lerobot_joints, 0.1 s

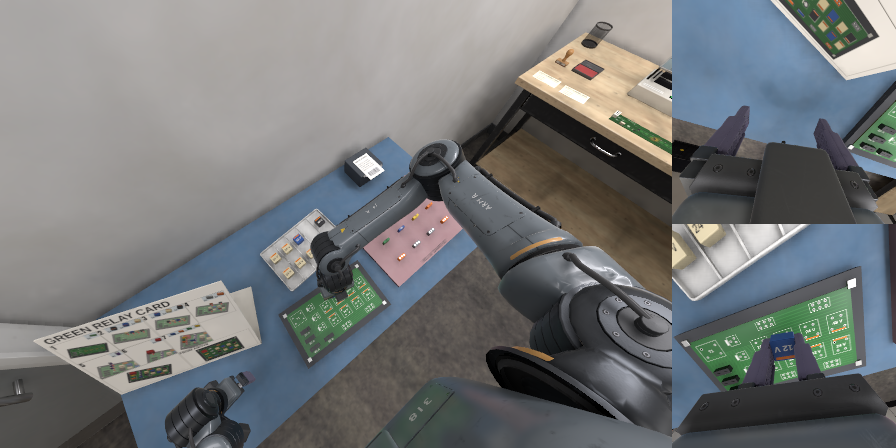R joints 69 30 -113 107 -63 -27 -3, 326 -129 939, 0 0 -100, -21 -98 0, 30. L joints -27 5 -5 124 14 -98 2, 276 250 960, 0 0 -100, 17 -99 0, 94. Torso joints 626. Base. Camera 209 -38 1738, 34 -27 -90, -61 -79 0
{"right_j1.pos": 68.8, "right_j2.pos": 29.7, "right_j3.pos": -112.6, "right_j4.pos": 107.4, "right_j5.pos": -63.0, "right_j6.pos": -27.3, "right_j7.pos": -2.9, "right_grip.pos": 32, "left_j1.pos": -26.7, "left_j2.pos": 4.5, "left_j3.pos": -4.7, "left_j4.pos": 124.4, "left_j5.pos": 14.1, "left_j6.pos": -97.7, "left_j7.pos": 1.8, "left_grip.pos": 100, "t1.pos": 626.2, "forward.pos": 0.0, "left.pos": 0.0, "turn_left.pos": 0.0}

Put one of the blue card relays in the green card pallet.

{"right_j1.pos": 67.0, "right_j2.pos": 28.4, "right_j3.pos": -114.8, "right_j4.pos": 105.8, "right_j5.pos": -59.6, "right_j6.pos": -28.5, "right_j7.pos": -11.8, "right_grip.pos": 22, "left_j1.pos": -26.8, "left_j2.pos": 4.5, "left_j3.pos": -4.7, "left_j4.pos": 124.5, "left_j5.pos": 14.1, "left_j6.pos": -97.6, "left_j7.pos": 1.8, "left_grip.pos": 100, "t1.pos": 626.2, "forward.pos": -0.1, "left.pos": 0.1, "turn_left.pos": 0.0}
